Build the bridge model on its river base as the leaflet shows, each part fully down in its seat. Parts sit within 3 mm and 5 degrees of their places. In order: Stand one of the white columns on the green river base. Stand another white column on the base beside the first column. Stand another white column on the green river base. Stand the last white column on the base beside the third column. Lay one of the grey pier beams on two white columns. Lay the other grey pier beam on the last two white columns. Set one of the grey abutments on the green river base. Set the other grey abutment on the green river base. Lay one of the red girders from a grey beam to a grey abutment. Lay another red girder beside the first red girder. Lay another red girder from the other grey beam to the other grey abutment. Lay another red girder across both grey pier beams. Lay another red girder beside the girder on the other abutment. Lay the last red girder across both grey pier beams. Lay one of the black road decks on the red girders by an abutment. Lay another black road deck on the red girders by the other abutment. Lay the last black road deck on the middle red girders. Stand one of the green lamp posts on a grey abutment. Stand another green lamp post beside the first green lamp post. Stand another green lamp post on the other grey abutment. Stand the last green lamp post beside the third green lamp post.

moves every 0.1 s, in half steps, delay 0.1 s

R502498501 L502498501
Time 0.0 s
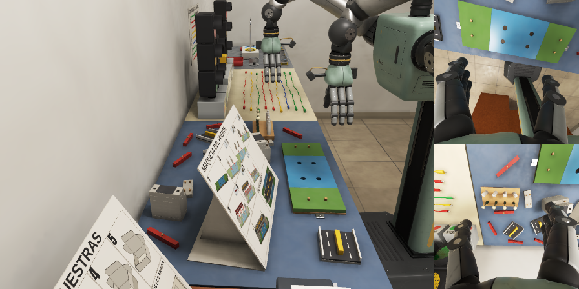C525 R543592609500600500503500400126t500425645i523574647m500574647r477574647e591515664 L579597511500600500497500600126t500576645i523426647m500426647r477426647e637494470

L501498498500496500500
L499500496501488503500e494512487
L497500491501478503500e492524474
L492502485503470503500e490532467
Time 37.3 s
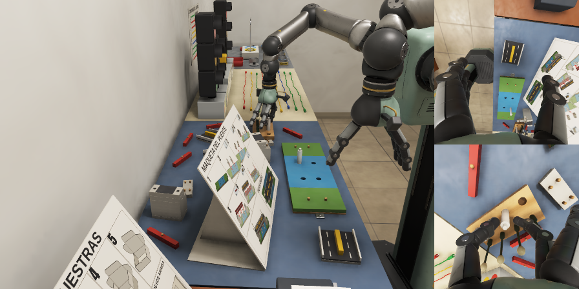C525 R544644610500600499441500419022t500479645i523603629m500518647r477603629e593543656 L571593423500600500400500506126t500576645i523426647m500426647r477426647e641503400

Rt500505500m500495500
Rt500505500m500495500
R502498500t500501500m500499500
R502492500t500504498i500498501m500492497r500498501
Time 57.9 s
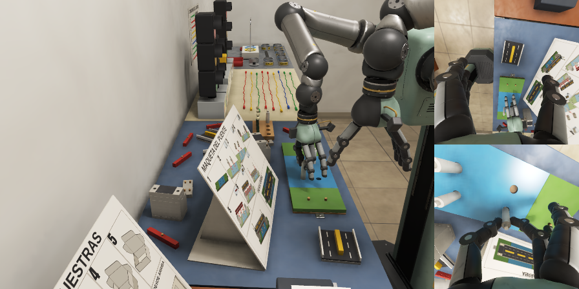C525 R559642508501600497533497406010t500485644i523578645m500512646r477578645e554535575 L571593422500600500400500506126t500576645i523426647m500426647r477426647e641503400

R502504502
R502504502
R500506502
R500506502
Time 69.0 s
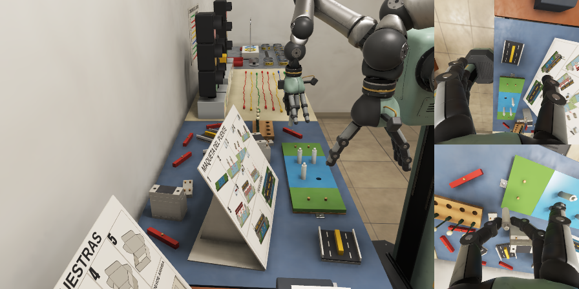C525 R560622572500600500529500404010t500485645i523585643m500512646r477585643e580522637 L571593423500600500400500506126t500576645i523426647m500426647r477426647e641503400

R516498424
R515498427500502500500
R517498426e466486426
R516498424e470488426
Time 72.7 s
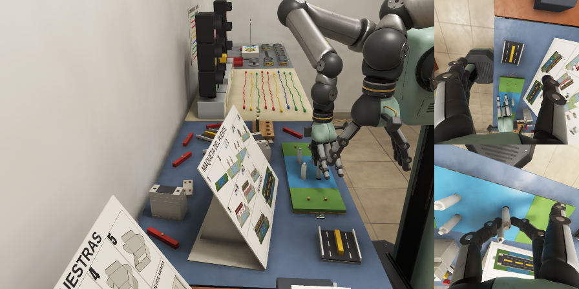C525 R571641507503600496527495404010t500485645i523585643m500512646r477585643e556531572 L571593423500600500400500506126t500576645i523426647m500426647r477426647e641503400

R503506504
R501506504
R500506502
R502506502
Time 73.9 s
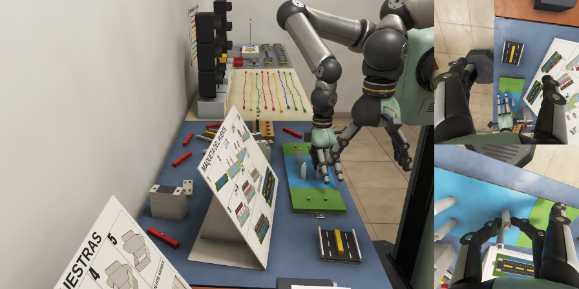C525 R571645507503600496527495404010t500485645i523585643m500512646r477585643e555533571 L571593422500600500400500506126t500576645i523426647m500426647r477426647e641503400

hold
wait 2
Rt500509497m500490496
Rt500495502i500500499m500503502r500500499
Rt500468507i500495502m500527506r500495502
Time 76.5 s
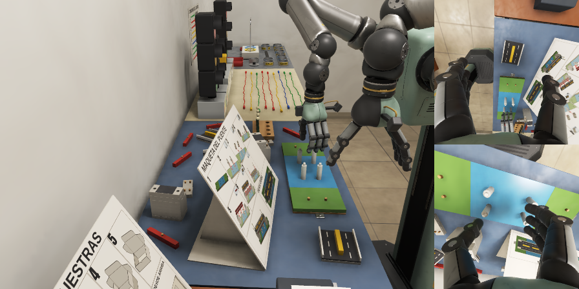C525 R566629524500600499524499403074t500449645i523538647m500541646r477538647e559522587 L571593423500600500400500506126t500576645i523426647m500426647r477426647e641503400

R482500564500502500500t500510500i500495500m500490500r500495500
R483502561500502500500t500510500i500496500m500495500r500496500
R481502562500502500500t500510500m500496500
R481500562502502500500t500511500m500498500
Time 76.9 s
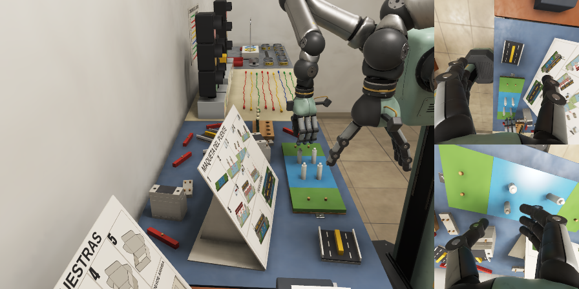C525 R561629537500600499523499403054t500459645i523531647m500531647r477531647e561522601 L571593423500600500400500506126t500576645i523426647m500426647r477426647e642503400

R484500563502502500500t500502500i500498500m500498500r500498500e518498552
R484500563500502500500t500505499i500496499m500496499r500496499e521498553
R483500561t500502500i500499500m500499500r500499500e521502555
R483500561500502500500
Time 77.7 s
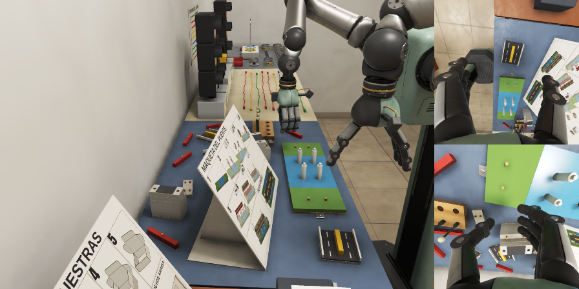C525 R552630564500600499519499402040t500470645i523528647m500527646r477528647e570524626 L571593423500600500400500506126t500576645i523426647m500426647r477426647e641503400

R482500564502502500500e529506540
R481502562e528504534
R481504556500502500500e524514535
R479516544e509534531
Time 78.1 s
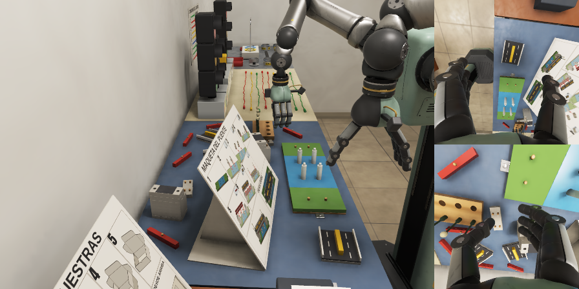C525 R548631578501600499518499402042t500469645i523529647m500529646r477529647e577526636 L571593423500600500400500506126t500576645i523426647m500426647r477426647e641503400

R478536528e490542514
R476550512
R475554506
R474554502e477546494
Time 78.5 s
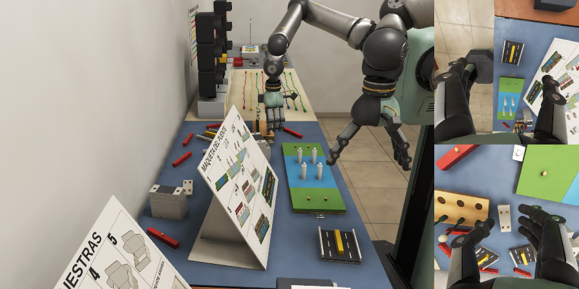C525 R542641583501600499518499402042t500469645i523529647m500529646r477529647e575535639 L571593423500600500400500506126t500576645i523426647m500426647r477426647e641503400

R474554500e474550492
R474550500
R473542498
R481532497
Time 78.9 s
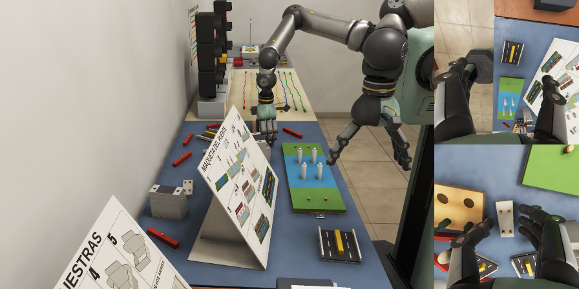C525 R536651583501600500518499402042t500469645i523529647m500529646r477529647e571542637 L571593423500600500400500506126t500576645i523426647m500426647r477426647e641503400

R489522498
R496512499
hold
R502502502
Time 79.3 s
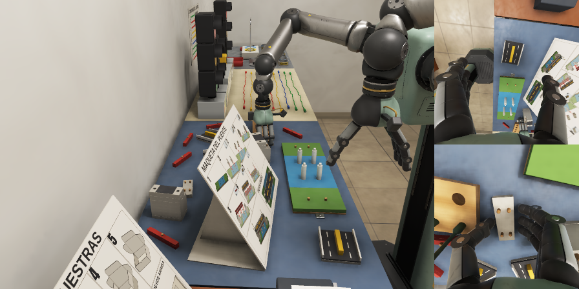C525 R534655582501600500518499402042t500469645i523529646m500529646r477529646e568545635 L571593423500600500400500506126t500576645i523426647m500426647r477426647e641503400

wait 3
Rt500503500i500497500m500497500r500497500
Rt500505500i500495500m500495500r500495500
hold
Rt500505500i500495500m500496500r500495500
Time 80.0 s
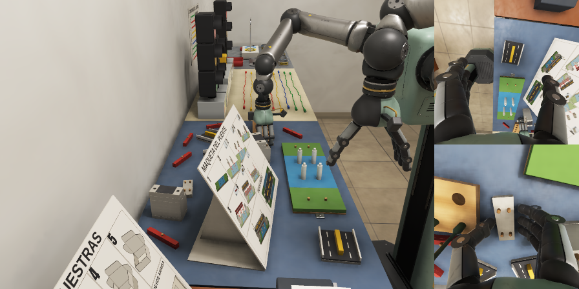C525 R534655582500600500518499402039t500470645i523527646m500527646r477527646e568545635 L571593423500600500400500506126t500576645i523426647m500426647r477426647e641503400

Rt500505500i500495500m500496500r500495500
Rt500505500m500496500
Rt500505500i500495500m500496500r500496500
Rt500501500i500495500m500496500r500495500
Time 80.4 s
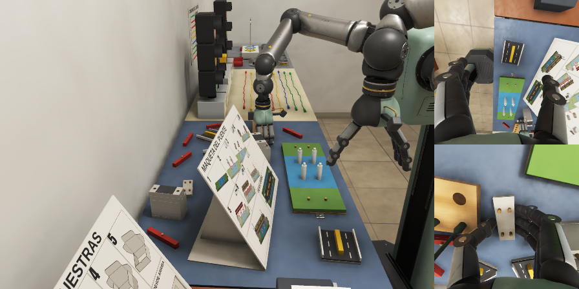C525 R534655583500600500518500402030t500473645i523521647m500521646r477521647e568545635 L571593423500600500400500506126t500576645i523426647m500426647r477426647e641503400

Ri500500501m500499500r500501500
Rt500506498i500499499m500499499r500499499
Rt500512497i500497499m500497499r500497499
R502498500t500516495i500495498m500495498r500493498
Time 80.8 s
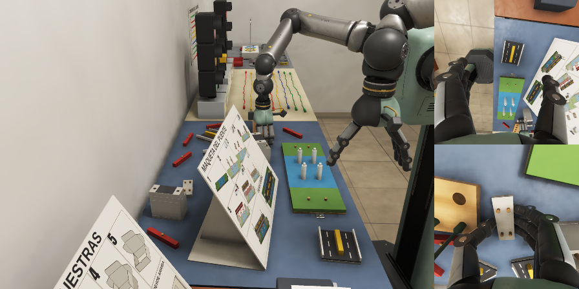C525 R534655583500600500518500402030t500473645i523520647m500521646r477521646e568545635 L571593423500600500400500506126t500576645i523426647m500426647r477426647e641503400

R504492499m500494498
R502484500t500513496i500493498m500493498
R502478500r500492498
R508476501
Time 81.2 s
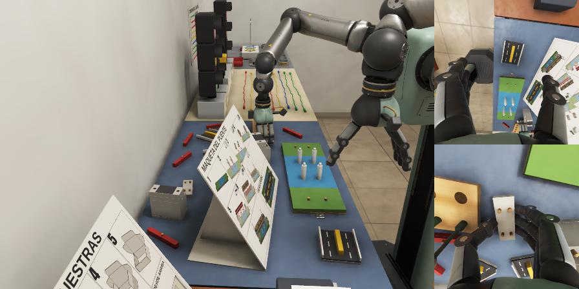C525 R534653582500600499518499402027t500476645i523521646m500521646r477521646e569545635 L571593423500600500400500506126t500576645i523426647m500426647r477426647e641503400

R515474504
R525468504
R535458507e523474517
R541450506
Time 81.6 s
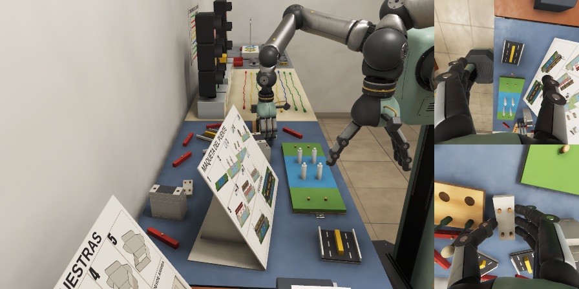C525 R538647583500600499518499402027t500476645i523521646m500521646r477520646e572542638 L571593423500600500400500506126t500576645i523426647m500426647r477426647e641503400

R545448503
R543448501
R540448498
R539454490500502500500
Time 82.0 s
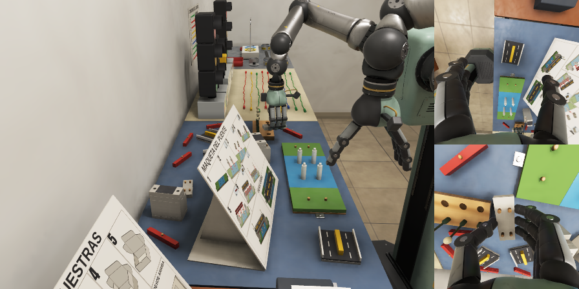C525 R547635583500600499518499402027t500476645i523521646m500521646r477520646e578536643 L571593423500600500400500506126t500576645i523426647m500426647r477426647e641503400

R535466476500506500500
R530480459500508498500
R524490446502510498500e469480458
R523496440502512500500e464480449
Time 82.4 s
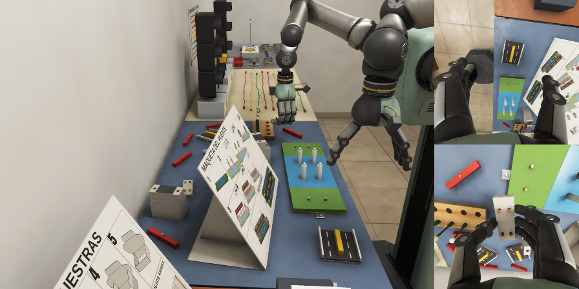C525 R554629577500600499513499401027t500476645i523521646m500521646r477520646e579532642 L571593423500600500400500506126t500576645i523426647m500426647r477426647e641503400

R524498435500512500500e462486449
R524498437498512500500e464490451
R525498441498512500500
R527498439500514500500
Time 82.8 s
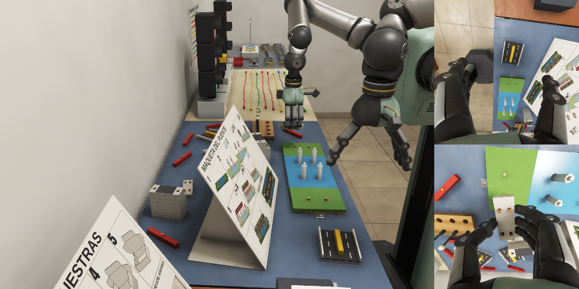C525 R559629563500600500504500400027t500476645i523521646m500521646r477520646e571529631 L571593423500600500400500506126t500576645i523426647m500426647r477426647e641503400

R525498439500514500500
R522498438498512500500
R521500438498510500500
R519506440500506500500e473496433
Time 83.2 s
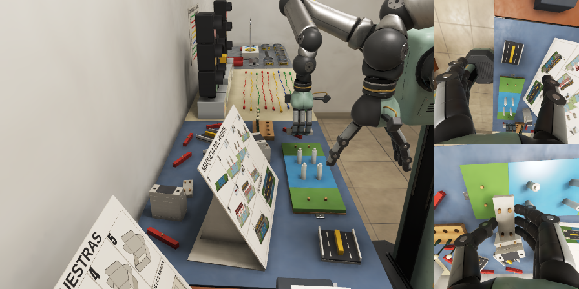C525 R564629549500600500494500400027t500476645i523521646m500521646r477520646e564527618 L571593422500600500400500506126t500576645i523426647m500426647r477426647e641503400

R519514442
R516518447
R512518460
R508518476
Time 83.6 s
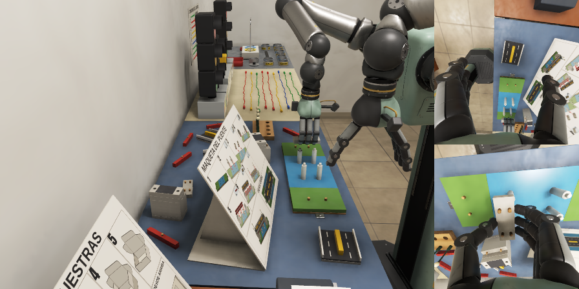C525 R567632536500600500492500400027t500476645i523521646m500521646r477520646e558528603 L571593422500600500400500506126t500576645i523426647m500426647r477426647e641503400

R505516491
R502512500
hold
hold
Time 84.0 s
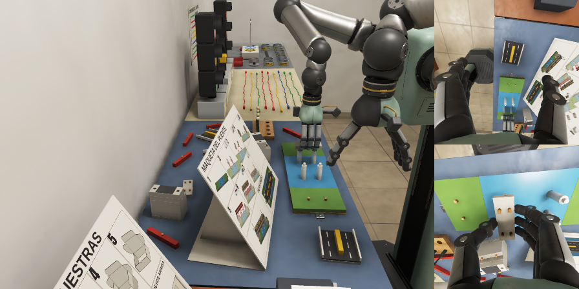C525 R568635534500600500492500400027t500476645i523521646m500521646r477520646e556531598 L571593423500600500400500506126t500576645i523426647m500426647r477426647e641503400

hold
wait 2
R502500502498500502500
R502502502496500503500
R502504502
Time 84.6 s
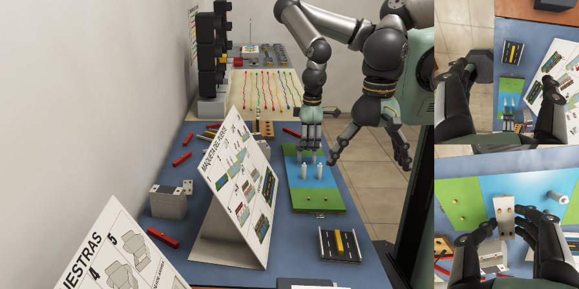C525 R568635534499600499492499400027t500476645i523521646m500521646r477520646e556531599 L571593422500600500400500506126t500576645i523426647m500426647r477426647e641503400

R502504502
R500504502
R500504502
R502506502
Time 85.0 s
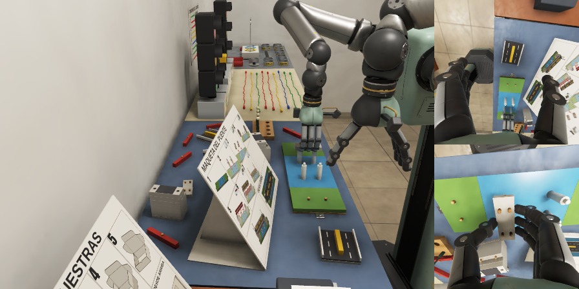C525 R568637534499600499492498400027t500476645i523521646m500521646r477520646e556532599 L571593422500600500400500506126t500576645i523426647m500426647r477426647e641503400

R502506502
R502504502
R502504502
R502506502
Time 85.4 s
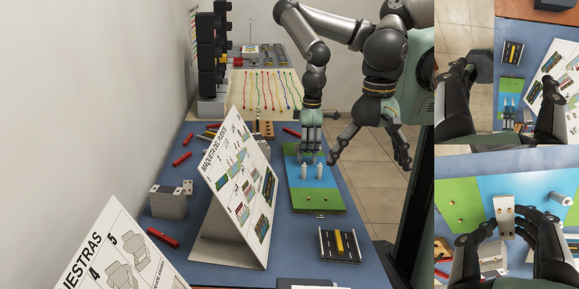C525 R568638534499600498492498400027t500476645i523521646m500521646r477520646e556533599 L571593422500600500400500506126t500576645i523426647m500426647r477426647e641503400

R502506502
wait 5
Rt500506498i500496499m500497499r500496499
Rt500501500i500499500m500499500r500499500
Rt500499500i500501500m500501500r500501500
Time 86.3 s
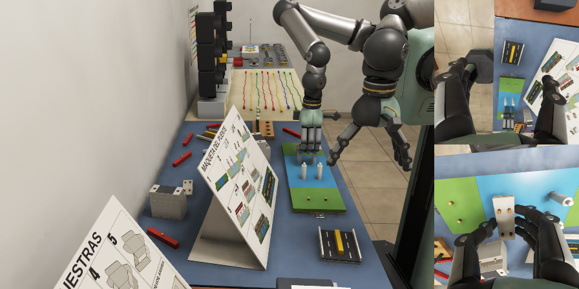C525 R568638534499600498492498400027t500475645i523520646m500520646r477520646e555533599 L571593422500600500400500506126t500576645i523426647m500426647r477426647e641503400

hold
Rt500499500i500502500m500502500r500501500
Rr500502500
Rt500495500i500505500m500505500r500505500
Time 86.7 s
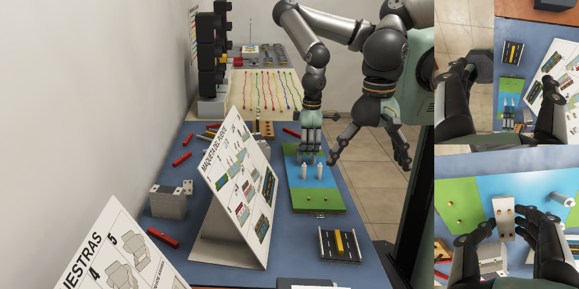C525 R568639534499600499492498400031t500473645i523522646m500522646r477522647e555534599 L571593422500600500400500506126t500576645i523426647m500426647r477426647e641503400

Rt500491500i500509500m500509500r500510500
Rt500491500i500511500m500511500r500511500
Rt500494500
hold
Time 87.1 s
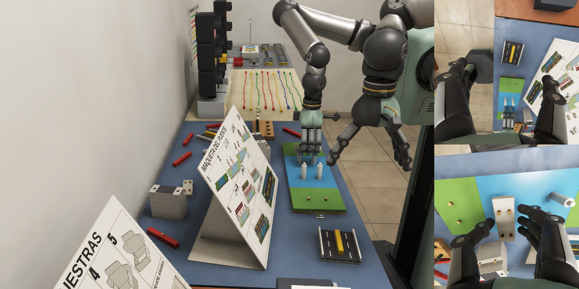C525 R568639534499600499492498400044t500467645i523529647m500529646r477530647e555534599 L571593422500600500400500506126t500576645i523426647m500426647r477426647e641503400

hold
hold
hold
R500494502
R500482502
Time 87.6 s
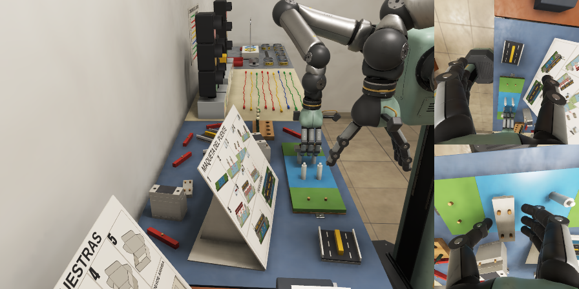C525 R568639534499600499492498400051t500465645i523534647m500534646r477534647e555534599 L571593422500600500400500506126t500576645i523426647m500426647r477426647e641503400

R502468502
R502456502e516466510
R501454504500496500500e516466512
R497464507500490500500e512476512
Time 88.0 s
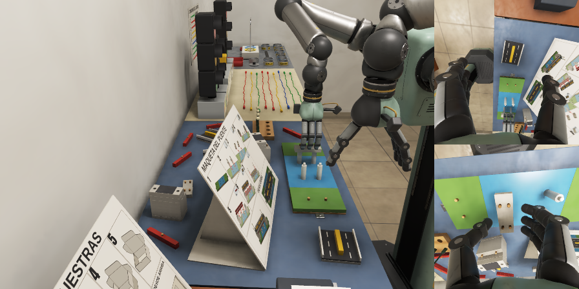C525 R568632534499600498493498400051t500465645i523534647m500534646r477534647e557529600 L571593422500600500400500506126t500576645i523426647m500426647r477426647e641503400

R491468509500482500500
R486464512502472498500
R480466515502466498500
R476478516502464500500
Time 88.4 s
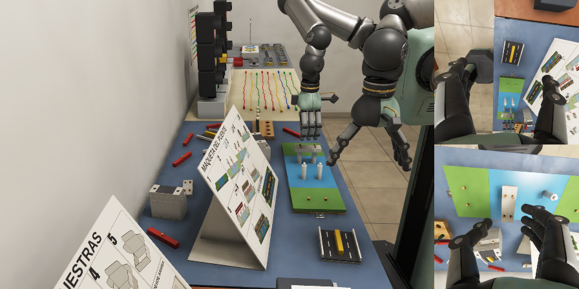C525 R565624536500600499510499400051t500465645i523534647m500534646r477534647e560524604 L571593422500600500400500506126t500576645i523426647m500426647r477426647e641503400

R474488516502466500500
R474492514500466500500
R472492513500466500500
R474492514500464500500e509490507
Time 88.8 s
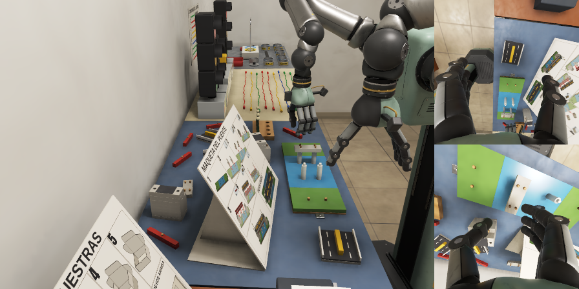C525 R559621539500600499536499407051t500465645i523534647m500534646r477534647e562522607 L571593422500600500400500506126t500576645i523426647m500426647r477426647e641503400

R474492514500464500500
R472490515500466502500
R472492515500466502500
R474494514500466500500
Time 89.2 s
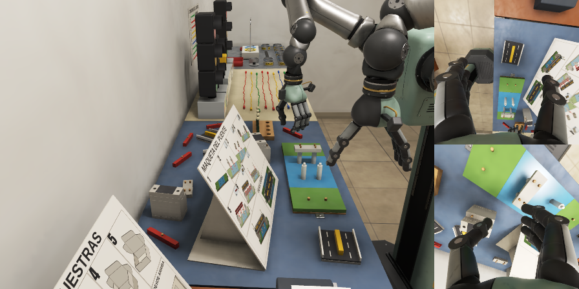C525 R552620542500600500559500420051t500465645i523534647m500534646r477534647e564520609 L571593422500600500400500506126t500576645i523426647m500426647r477426647e642503400

R474492514500466500500
R474492514500464500500
R474492514500464502500
R472492515500466502500e506490501
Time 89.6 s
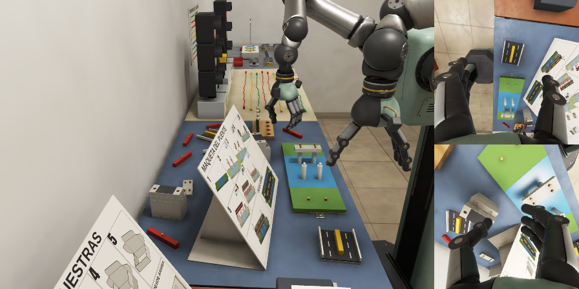C525 R546618544501600500579499439051t500465645i523534647m500534646r477534647e565519611 L571593422500600500400500506126t500576645i523426647m500426647r477426647e641503400

R474494514500466500500e506490499
R474492512500466500500e504492499
R472492515500466500500e502494500
R474492514500464500500e502494500
